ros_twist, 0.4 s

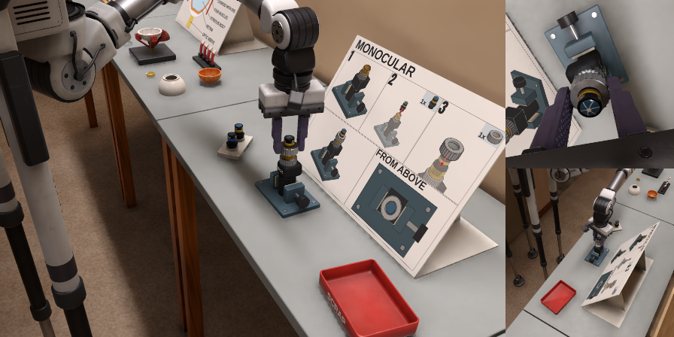R 530 -318 120, 0 0 -100, -88 47 0, 35. Base. Camera -81 -909 613, 56 63 -54, 75 -66 1

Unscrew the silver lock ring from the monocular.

twist: {linear: {x: -0.001, y: -0.001, z: -0.004}, angular: {x: 0.00, y: 0.00, z: 0.02}}
gripper: {position: 0.051}
cmd_vel: {linear: {x: 0.000, y: 0.000}, angular: {z: 0.000}}
